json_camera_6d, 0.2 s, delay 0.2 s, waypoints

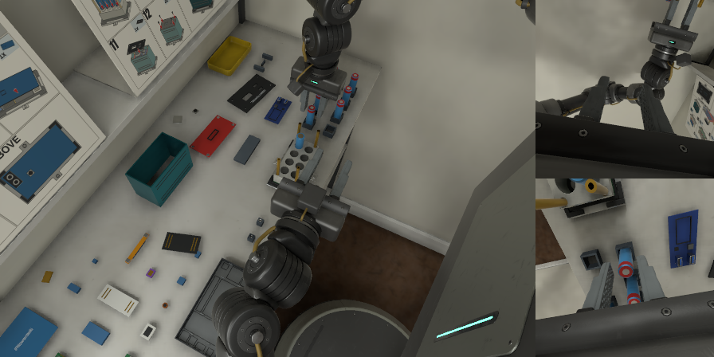R 106 -166 883, -3 52 86, -89 -40 21, 31. L 106 -26 618, 45 -76 47, -89 -39 21, 40. Base. Camera 1585, 2 -51 -86
{"right": {"position": [0.106, -0.166, 0.883], "rotation": [-0.448, 0.759, -0.472, -0.894, -0.396, 0.212], "gripper": 0.031}, "left": {"position": [0.106, -0.026, 0.618], "rotation": [-0.020, 0.512, 0.859, -0.894, -0.394, 0.215], "gripper": 0.040}, "base": [0.000, 0.000, 0.000]}

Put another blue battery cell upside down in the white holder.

{"right": {"position": [0.105, -0.166, 0.883], "rotation": [-0.447, 0.765, -0.463, -0.894, -0.392, 0.216], "gripper": 0.009}, "left": {"position": [0.106, -0.026, 0.618], "rotation": [-0.033, 0.511, 0.859, -0.893, -0.400, 0.204], "gripper": 0.040}, "base": [0.000, 0.000, 0.001]}
